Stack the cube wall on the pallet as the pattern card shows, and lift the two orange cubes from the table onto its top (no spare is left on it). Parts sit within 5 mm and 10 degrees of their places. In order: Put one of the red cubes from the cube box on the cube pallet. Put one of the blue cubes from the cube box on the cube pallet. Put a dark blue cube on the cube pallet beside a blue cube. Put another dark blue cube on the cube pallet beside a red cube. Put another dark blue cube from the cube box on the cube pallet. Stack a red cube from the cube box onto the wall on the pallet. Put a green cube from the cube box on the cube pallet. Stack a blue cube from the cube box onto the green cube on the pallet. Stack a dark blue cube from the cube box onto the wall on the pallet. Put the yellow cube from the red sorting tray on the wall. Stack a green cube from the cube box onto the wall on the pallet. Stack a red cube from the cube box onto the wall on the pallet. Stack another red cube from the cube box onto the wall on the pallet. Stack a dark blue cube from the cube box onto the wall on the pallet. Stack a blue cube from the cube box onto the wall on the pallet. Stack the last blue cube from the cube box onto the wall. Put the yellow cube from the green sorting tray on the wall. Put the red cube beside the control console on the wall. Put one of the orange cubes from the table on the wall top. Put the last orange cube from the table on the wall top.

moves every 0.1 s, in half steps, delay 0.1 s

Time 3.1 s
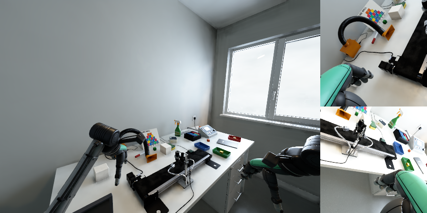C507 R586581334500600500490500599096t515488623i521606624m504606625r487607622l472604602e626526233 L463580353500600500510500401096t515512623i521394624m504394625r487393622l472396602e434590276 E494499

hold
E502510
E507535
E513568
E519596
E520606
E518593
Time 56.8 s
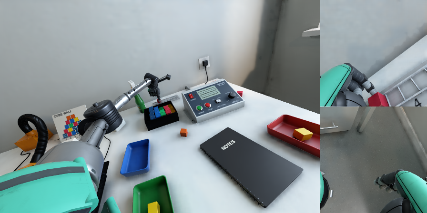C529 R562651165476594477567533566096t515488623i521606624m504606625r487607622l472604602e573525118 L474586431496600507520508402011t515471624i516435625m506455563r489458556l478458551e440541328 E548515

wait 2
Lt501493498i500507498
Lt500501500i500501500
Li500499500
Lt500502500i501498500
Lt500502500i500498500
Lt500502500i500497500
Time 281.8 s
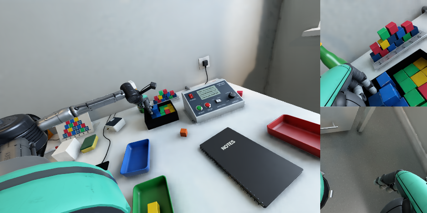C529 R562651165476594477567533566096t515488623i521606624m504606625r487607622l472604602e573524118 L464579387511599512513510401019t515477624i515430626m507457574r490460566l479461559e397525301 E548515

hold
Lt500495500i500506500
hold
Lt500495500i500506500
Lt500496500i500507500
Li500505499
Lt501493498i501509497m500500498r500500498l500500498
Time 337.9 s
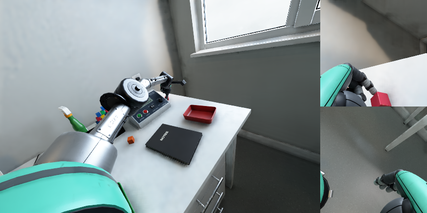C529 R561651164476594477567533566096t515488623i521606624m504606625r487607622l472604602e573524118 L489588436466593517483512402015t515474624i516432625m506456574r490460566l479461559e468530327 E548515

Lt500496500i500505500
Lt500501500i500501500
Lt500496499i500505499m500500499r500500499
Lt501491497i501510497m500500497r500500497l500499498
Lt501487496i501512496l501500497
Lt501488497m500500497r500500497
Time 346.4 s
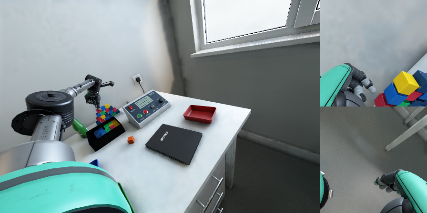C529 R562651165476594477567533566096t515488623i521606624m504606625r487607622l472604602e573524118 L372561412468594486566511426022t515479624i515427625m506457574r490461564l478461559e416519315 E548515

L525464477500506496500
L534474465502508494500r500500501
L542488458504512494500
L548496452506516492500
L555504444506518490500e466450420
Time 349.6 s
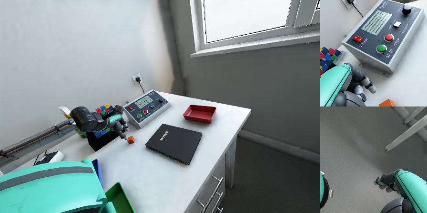C529 R561651165476594477567533566096t515488623i521606624m504606625r487607622l472604602e573524118 L436579348509599508513507401022t515479624i515427625m506457574r490460566l479461560e382526252 E548515

L502510500
L504518498
L506522496
L504524496500498498500
L502522496
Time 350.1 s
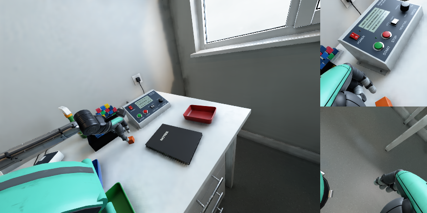C529 R561651165476594477567533566096t515488623i521606624m504606625r487607622l472604602e573524118 L437583347509599508513507401022t515479624i515427625m506457574r490460566l479461560e382526253 E548515

L502520498
L502516498
L502512500
L502508500
L500504500
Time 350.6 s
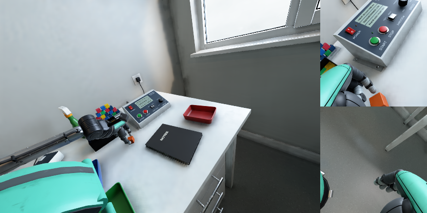C529 R561651165476594477567533566096t515488623i521606624m504606625r487607622l472604602e573524118 L438587347510599508514507401022t515479624i515427625m506457574r490460566l479461560e381527254 E548515

hold
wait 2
Lt501496501i500505500
hold
Lt500496500i500505500
Lt500495500i500505500
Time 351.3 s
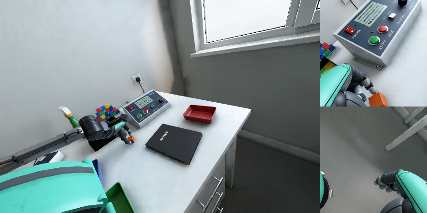C529 R562651165476594477567533566096t515488623i521606624m504606625r487607622l472604602e573524118 L437588347510599508514507401017t515476625i515431625m506457574r490460566l479461560e381527254 E548515

Lt500495500i500505500
Li500505500
Lt500499500i500502500
Lt500495498i500506498m500500499r500499499l500500499
Lt500490497i501511497m500500497r500500497l501500497
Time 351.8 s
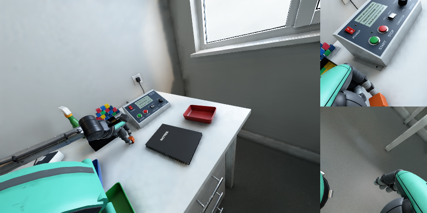C529 R561651165476594477567533566096t515488623i521606624m504606625r487607622l472604602e573524118 L437588347510599508514507401012t515473625i515435626m506457574r490460566l478461560e381527254 E548515

Lt501486496i502513496
Lm500500497r500500497
Lm500500497r500500497l501500497
L500496500m500500497
L500486500m500500497r500500497
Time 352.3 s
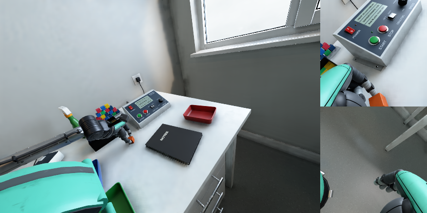C529 R561651165476594477567533566096t515488623i521606624m504606625r487607622l472604602e573524118 L437588347510599508514507401010t515472624i516436625m506457569r490460561l479461555e381527254 E548515

L496474504m500500497r500499497l500500498
L492460508
L483450515m500500497r500499497l500499498e500498498
L477440525
L471436533
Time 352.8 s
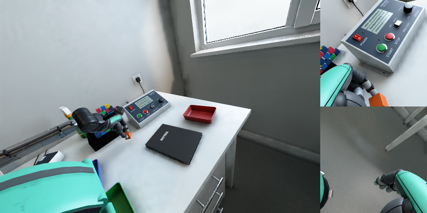C529 R562651165476594477567533566096t515488623i521606624m504606625r487607622l472604602e573525118 L435578350510599508514507401010t515472624i516436625m506457565r490459557l479460552e382526253 E548515

L468436539m500499498r499499499l500499499
L462446544500496500500
L456460552500488500500e500498534
L449474558500480500500m500499499r500498499l500499499
L449482562500478500500
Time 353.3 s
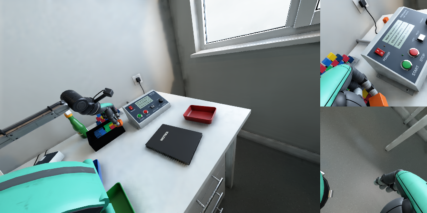C529 R561651164476594477567533566096t515488623i521606624m504606625r487607622l472604602e573524118 L425566362509599508521506402011t515472624i516436625m506455563r490458556l478459551e382524260 E548515

L449480564502478502500
L449480564502480502500
L449478564502480502500e508502550
L449482564500478500500
L447482566500478500500
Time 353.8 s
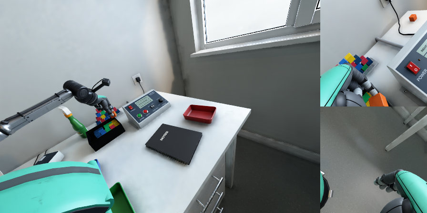C529 R561650164476594477567533566096t515488623i521606624m504606625r487607622l472604602e573524118 L413560378507599510538506408011t515472624i516436625m506455562r490457556l478458551e384523273 E548515

L443482565502478500500
L441482563502478502500
L443482559502478502500
L445480560502480502500
L445480560502480502500
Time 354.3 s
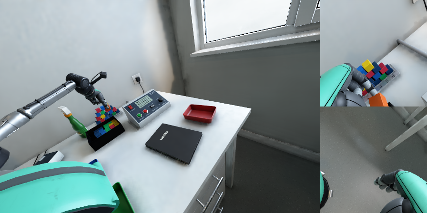C529 R561650164476594477567533566096t515488623i521606624m504606625r487607622l472604602e573524118 L399556395506599511554506416011t515472624i516436625m506455562r490457556l478458551e389523286 E548515

L443480561502480502500
L443478563502478502500
L449482558502484502500
L458490548
L460496542502498502500
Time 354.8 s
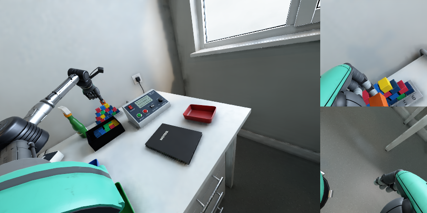C529 R561650164476594477567533566096t515488623i521606624m504606625r487607622l472604602e573524118 L387552409504599512565506424011t515472624i516436625m506455562r490457556l478458551e398528302 E548515

L460498542
L462504540
L468510535
L479514523t502487497
L487516513502498502500
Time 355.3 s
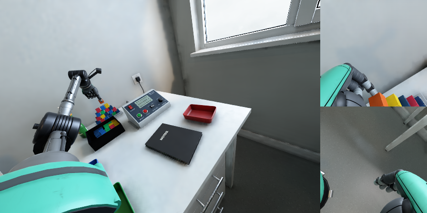C529 R561650164476594477567533566096t515488623i521606624m504606625r487607622l472604602e573524118 L379554418504599512565506424011t515471624i516436625m506455562r490457556l478458551e412535315 E548515

L492516504
L498512502
L498508500
hold
hold
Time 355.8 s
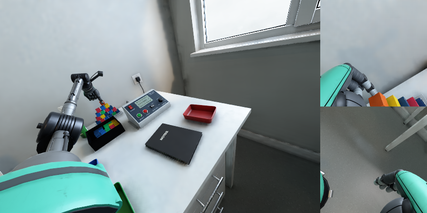C529 R561650164476594477567533566096t515488623i521606624m504606625r487607622l472604602e573524118 L378557419503599512566507425011t516471624i516436625m506455562r490457556l478458551e411536315 E548515

hold
L500498500
hold
L504502500498500500500
L504504500
L504508500
L502510500
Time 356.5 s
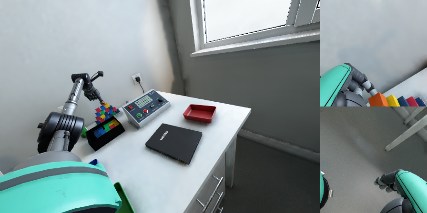C529 R561650164476594477567533566096t515488623i521606624m504606625r487607622l472604602e573524118 L379558419503599512566506425011t516471624i516436625m506455562r490457556l478458551e411536315 E548515

L500508498
L498506498
hold
hold
R494498496 Lt501491498i501509498
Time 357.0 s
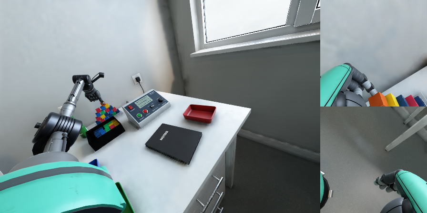C529 R561650164476594477567533566096t515488623i521606624m504606625r487607622l472604602e573524118 L379559419503599512566507425011t516471624i516436625m506455562r490457556l478458551e410536314 E548515

R489498487 Lt500497499i500503499
R479498477 L500498502t500501500i500499500
R469498467 L500492502t500502500i500499500
R460498458 L502486502t500502500i500499500
R454498452 L500478498t500502500i500498500
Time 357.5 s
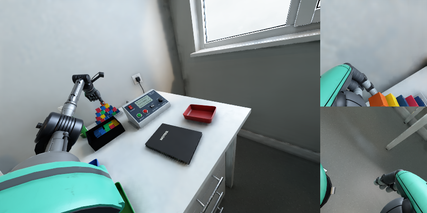C529 R556650159476594477567533566096t515488623i521606624m504606625r487607622l472604602e571522117 L379558419503599511566506425014t516473624i516434626m506455562r490457556l478458551e411536315 E548515

R448498446e496494498 L502474496500500502500t500505500i500494500m500501502r500501501l500501501
R447500442e510500506 L504474492502500502500t500509500i500491500m500501506r500501502
R447502442e521508513 L507472488504500504500r500502506l501502505
R450504446e525518515 L509472484504500504500t499505500m500500506r500501504l501501504
R456502452e525520515 L509472486504500502500m500500506r500503504l501502504
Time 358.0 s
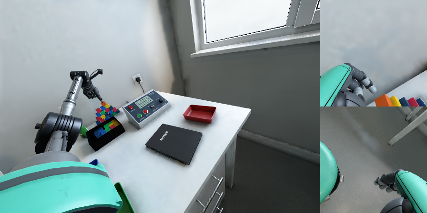C529 R543650146476594477567533566096t515488623i521606624m504606625r487607622l472604602e573523118 L380552417501599513566509425026t516482624i516425626m506456568r490459560l478460554e408534312 E548515

R464502458 L507476488504500502500r500501505l500501505
R469502469e518522509 L506484490m500501504
R479500477 L504488492
R487500487 L502492496m500500501
Lr500500501
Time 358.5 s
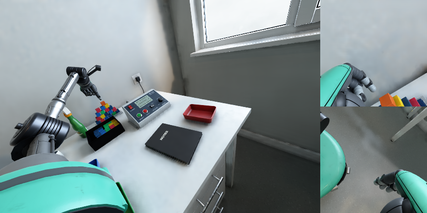C529 R535650138476594477567533566096t515488623i521606624m504606625r487607622l472604602e577527120 L381547415500599515566512425027t515483624i516424625m506457574r490460565l479461559e404531309 E548515

R500500500 L500500500
hold
hold
hold
B500497499
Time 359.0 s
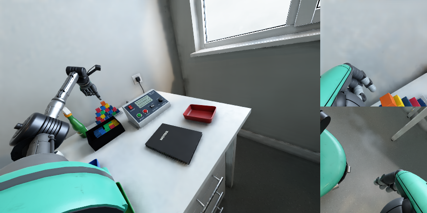C529 R535650138476594477567533566096t515488623i521606624m504606625r487607622l472604602e577527120 L381547415500599515566512425027t515483624i516424625m506456574r490460566l479461560e404531309 E548515

B500485497
B501469494
B501454491
B502446488
B501442488
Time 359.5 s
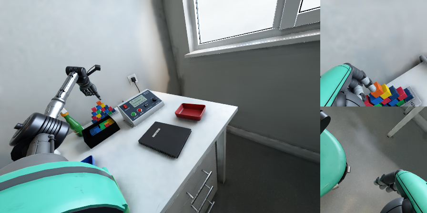C529 R535650138476594477567533566096t515488623i521606624m504606625r487607622l472604602e575527122 L381547415500599515566511425027t515483624i516424625m506456574r490460566l479461560e401531310 E548515

B501445489
B501452490
B501465492
B501482496
B502495499
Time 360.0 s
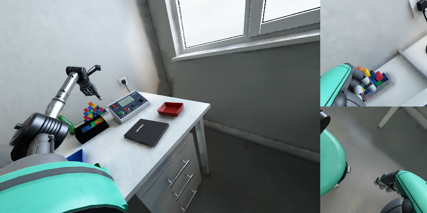C528 R534651139475594477567533566096t515488623i521606624m504606625r487607622l472604602e575527121 L381546415499599516565512425027t515483624i516424625m506456574r490460566l479461560e403532310 E548515

B505500500
R498498502 B510500499
B515500498
B520500498
B524501498
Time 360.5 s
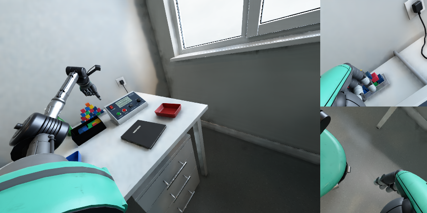C529 R535650138476594477567533566096t515488623i521606624m504606625r487607622l472604602e576527120 L381547415500599515566512425027t515483624i516424625m506456574r490460566l479461560e404532309 E548515

B528502498
B532502497
B536501497
B539501496
B542501496
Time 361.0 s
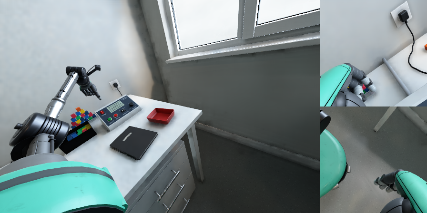C529 R535650138476594477567533566096t515488623i521606624m504606625r487607622l472604602e577527120 L381547415500599515566512425027t515483624i516424625m506456574r490460566l479461560e404531309 E548515

B545501495
B547501496
B548501495
B550501495
B551501495
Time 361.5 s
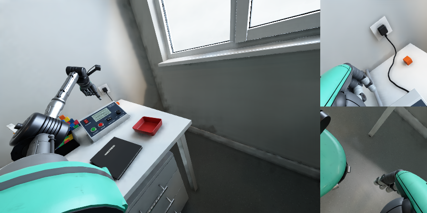C529 R535650138476594477567533566096t515488623i521606624m504606625r487607622l472604602e577527120 L381547415500599515566512425027t515483624i516424626m506456574r490460566l479461560e404531309 E548515

B551501496
B551501495
B551501495
B550501495
B548501496
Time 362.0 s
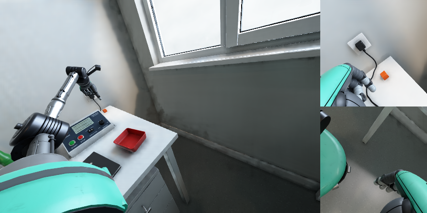C529 R535650138476594477567533566096t515488623i521606624m504606625r487607622l472604602e577527120 L381547415500599515566512425027t515483624i516424626m506456574r490460566l479461560e404531309 E548515

B546501496
B543501496
B541501496
B538501496
B534501497
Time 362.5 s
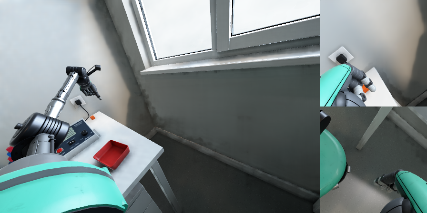C529 R535650138476594477567533566096t515488623i521606624m504606625r487607622l472604602e577527120 L381547415500599515566512425027t515483624i516424626m506456574r490460566l479461560e404531309 E548515

B530501497
B526501498
B522500498
B518500498
B513500498
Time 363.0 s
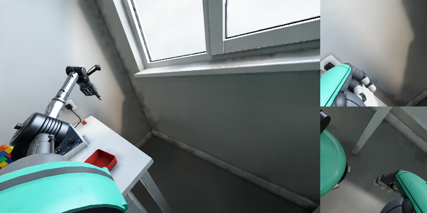C529 R535650138476594477567533566096t515488623i521606624m504606625r487607622l472604602e576527120 L381547415500599515566512425027t515483624i516424626m506456574r490460566l479461560e404531309 E548515

B508500499
B504501500
B508506501
B517513503
L500504506500500500500 B527521505
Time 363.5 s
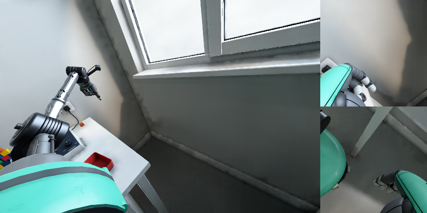C528 R535651139476594477567533566096t515488623i521606624m504606625r487607622l472604602e577528121 L382546415500599516566512425027t515483624i516424626m506456574r490460566l479461560e404532311 E548515

B532525505
B532526505
B527521504
B517514503
L500494494
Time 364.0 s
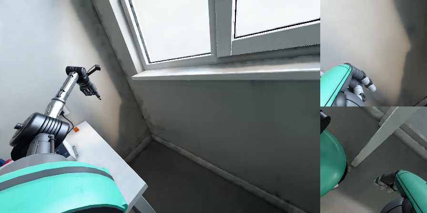C529 R535650138476594476567534566096t515488623i521606624m504606625r487607622l472604602e577527119 L381548415500599515566511425027t515483624i516424625m506456574r490460566l479461560e404531308 E548515

hold
hold
hold
hold
hold
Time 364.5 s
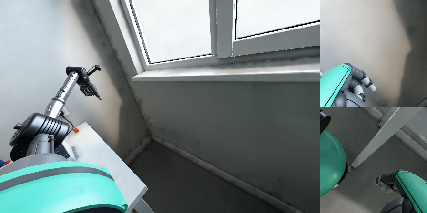C529 R535650138476594477567533566096t515488623i521606624m504606625r487607622l472604602e577527120 L381547415500599515566512425027t515483624i516424626m506456574r490460566l479461560e404531309 E548515

hold
hold
B501501500
B504503500
B506504500
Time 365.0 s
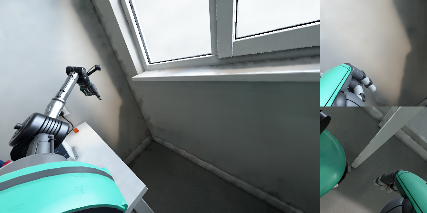C529 R535650138476594477567533566096t515488623i521606624m504606625r487607622l472604602e577527120 L381547415500599516566512425027t515483624i516424626m506456574r490460566l479461560e404531309 E548515

B505503500
hold
hold
B500501500
B501501499
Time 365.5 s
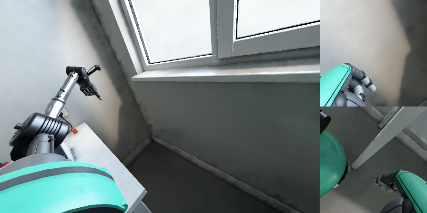C529 R535650138476594477567533566096t515488623i521606624m504606625r487607622l472604602e577527120 L381547415500599516566512425027t515483624i516424625m506456574r490460566l479461560e404531309 E548515

B502502499
B503502500
B503502500
B503502500
B503502500
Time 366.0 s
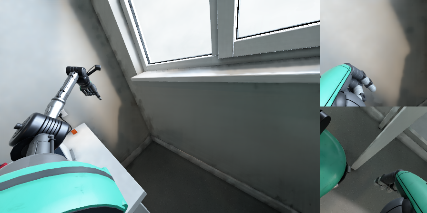C529 R535650138476594477567533566096t515488623i521606624m504606625r487607622l472604602e577527120 L381547415500599516566512425027t515483624i516424626m506456574r490460566l479461560e404531309 E548515

B504503500
B505503499
B505504499
B504503500
B504503500
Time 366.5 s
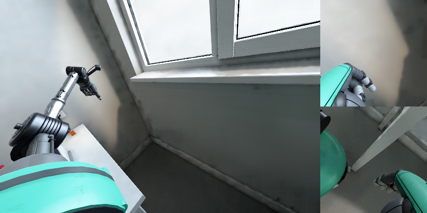C529 R535650138476594477567533566096t515488623i521606624m504606625r487607622l472604602e576527120 L381547415500599515566512425027t515483624i516424626m506456574r490460566l479461560e404531309 E548515

B505503500
B505504500
B505504499
B496497499
B489492501
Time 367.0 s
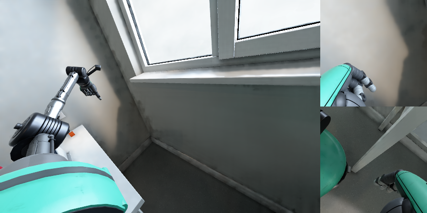C529 R535650138476594476567533566096t515488623i521606624m504606625r487607622l472604602e577527119 L381548414500599515566511426027t515483624i516424625m506456574r490460566l479461560e404531308 E548515

B486493505
hold
hold
hold
hold
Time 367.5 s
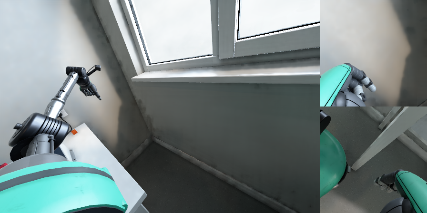C529 R535650138476594477567534566096t515488623i521606624m504606625r487607622l472604602e577527119 L381548415500599515566512425027t515483624i516424626m506456574r490460566l479461560e404531308 E548515

hold
hold
hold
hold
hold
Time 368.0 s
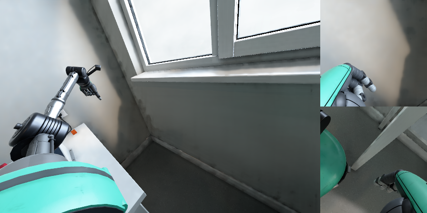C529 R535650138476594477567533566096t515488623i521606624m504606625r487607622l472604602e577527120 L381547415500599516566512425027t515483624i516424626m506456574r490460566l479461560e404531309 E548515

hold
hold
hold
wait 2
L486504491500498500500t500504500i499496500
L471508485502496498500t500509500i499490500
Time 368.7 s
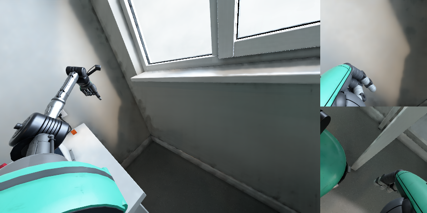C529 R535650138476594477567533566096t515488623i521606624m504606625r487607622l472604602e577527120 L381547415500599516566512425027t515483624i516424626m506456574r490460566l479461560e403531308 E548515

L451512474502492498500t500514500i499485500
L443514469502490496500t500517500i500483500
L437518467502490496500t500518499i500483499
L435518467504490496500t501517498i501485498
L436520465504490498500
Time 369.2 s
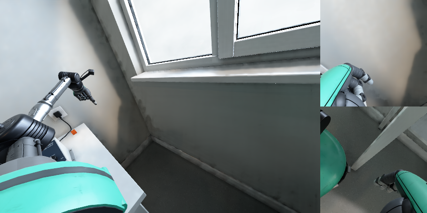C529 R535650138476594477567533566096t515488623i521606624m504606625r487607622l472604602e577527120 L368551409501598517571512431060t515504624i515401625m506456574r490460566l479461560e397527300 E548515

L438520463502488498500t500506499
L438522463502488498500
L438522463502490498500
L438524465502490498500
L441526469502490496500
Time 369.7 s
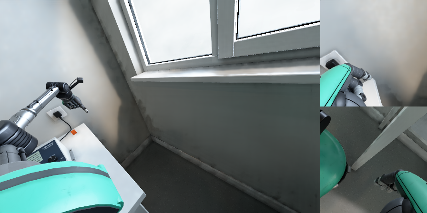C529 R535650138476594477567533566096t515488623i521606624m504606625r487607622l472604602e577527120 L352556401501598520577512438072t515513623i515394624m506456574r490460566l479461560e392526294 E548515

L449530476502492496500
L457532478502494498500
L461534478
L461536476502496500500
L459538478502496498500
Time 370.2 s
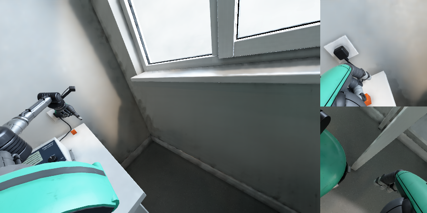C529 R535650138476594477567533566096t515488623i521606624m504606625r487607622l472604602e577527120 L340565395502598522581511442072t515513623i515394624m506456574r490460566l479461560e390528291 E548515

L459540482502496498500
L459538482502496498500
L459536480502496498500
L461534480
L465530484502498498500
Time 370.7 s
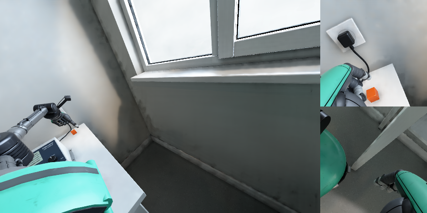C529 R535650138476594477567533566096t515488623i521606624m504606625r487607622l472604602e577527120 L329574391503597524583510445072t515513623i515394624m506456574r490460566l479461560e390532292 E548515

L474524489
L484516493502498500500
L492508496
L496502498
hold
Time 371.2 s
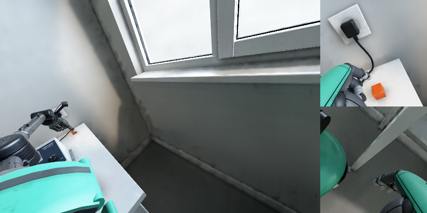C529 R535650138476594477567533566096t515488623i521606624m504606625r487607622l472604602e577527120 L325579389504597525584511446072t515513623i515394624m506456574r490460566l479461560e391535293 E548515

hold
L498506502
L496512506502500498500
L494518510
L495520512504500496500
